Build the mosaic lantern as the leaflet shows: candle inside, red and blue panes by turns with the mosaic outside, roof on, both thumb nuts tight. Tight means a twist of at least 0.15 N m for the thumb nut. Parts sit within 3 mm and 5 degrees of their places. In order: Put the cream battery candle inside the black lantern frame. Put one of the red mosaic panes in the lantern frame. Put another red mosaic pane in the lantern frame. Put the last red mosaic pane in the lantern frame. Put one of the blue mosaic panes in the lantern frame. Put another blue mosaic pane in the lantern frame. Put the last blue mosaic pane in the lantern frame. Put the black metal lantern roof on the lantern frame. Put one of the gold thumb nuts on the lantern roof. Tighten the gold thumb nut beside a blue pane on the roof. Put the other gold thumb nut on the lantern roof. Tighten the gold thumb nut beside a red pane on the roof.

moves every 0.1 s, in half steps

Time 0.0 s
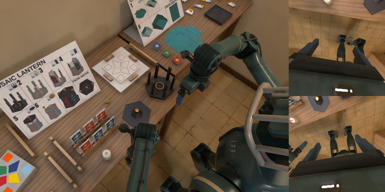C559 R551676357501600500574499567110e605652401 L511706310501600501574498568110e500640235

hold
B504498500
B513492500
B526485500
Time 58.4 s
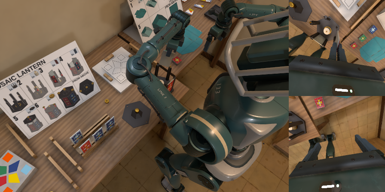C559 R598704450501600500575499567110e673659454 L542703434492600504522498598005e503654369

hold
L502502500
L502502498
L502504498
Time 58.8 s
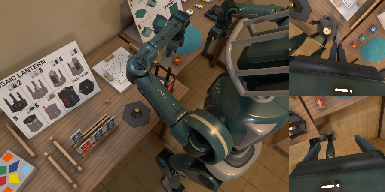C559 R598704450501600500575499567110e673659454 L542704434492600504522498598005e503654369

L498504500498500498500
L496506499499500496500
L494506501499500494500
L494506501498500491500
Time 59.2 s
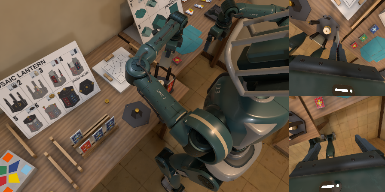C559 R598704450501600500575499567110e673659454 L541705434496600503522498598005e502655368

L494506501498500491500
L496508501499500494500
L498508502499500496500
L498510500
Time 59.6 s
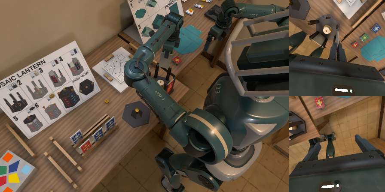C559 R598704450501600500575499567110e673659454 L540707434501600502522498598005e501658368

L500512500
L500510500
L500510500
L498510500
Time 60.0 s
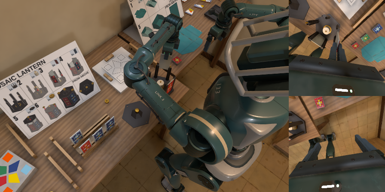C559 R598704450501600500575499567110e673659454 L540710434501600502522498598005e501659368

L498510502
L500510502
L500512502
L500512500
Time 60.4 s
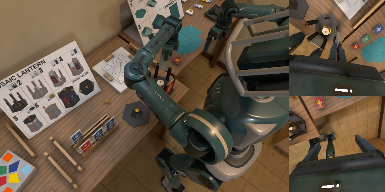C559 R598704450501600500575499567110e673659454 L540712435501600501522499598005e501660368

L500510500
L502510502
L502510502
L502510500502500500500
